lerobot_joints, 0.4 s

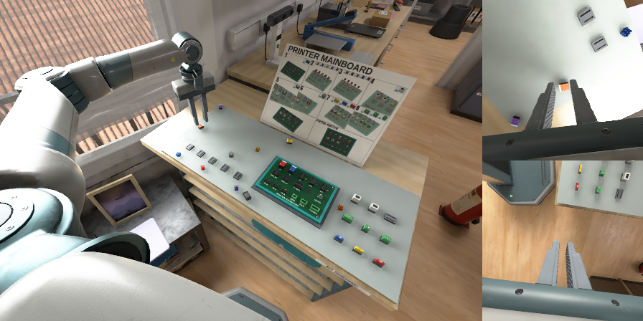R joints 109 74 -83 143 -66 101 -9, 343 -339 1088, 0 0 -100, 99 -16 0, 13. L joints 72 60 -71 92 -99 93 -91, 612 449 905, 0 0 -100, -85 53 0, 28. Torso joints 705. Base. Camera 122 35 1425, 56 28 -78, 45 -90 0
{"right_j1.pos": 109.0, "right_j2.pos": 73.9, "right_j3.pos": -82.9, "right_j4.pos": 143.4, "right_j5.pos": -66.2, "right_j6.pos": 100.6, "right_j7.pos": -8.9, "right_grip.pos": 10, "left_j1.pos": 71.6, "left_j2.pos": 59.7, "left_j3.pos": -71.3, "left_j4.pos": 92.0, "left_j5.pos": -98.9, "left_j6.pos": 92.8, "left_j7.pos": -91.3, "left_grip.pos": 22, "t1.pos": 705.3, "forward.pos": 0.0, "left.pos": 0.0, "turn_left.pos": 0.0}

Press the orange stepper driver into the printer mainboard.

{"right_j1.pos": 109.0, "right_j2.pos": 73.9, "right_j3.pos": -82.9, "right_j4.pos": 143.4, "right_j5.pos": -66.2, "right_j6.pos": 100.7, "right_j7.pos": -8.9, "right_grip.pos": 10, "left_j1.pos": 70.5, "left_j2.pos": 60.0, "left_j3.pos": -71.6, "left_j4.pos": 90.6, "left_j5.pos": -100.0, "left_j6.pos": 91.5, "left_j7.pos": -90.5, "left_grip.pos": 22, "t1.pos": 705.3, "forward.pos": 0.0, "left.pos": 0.0, "turn_left.pos": 0.0}
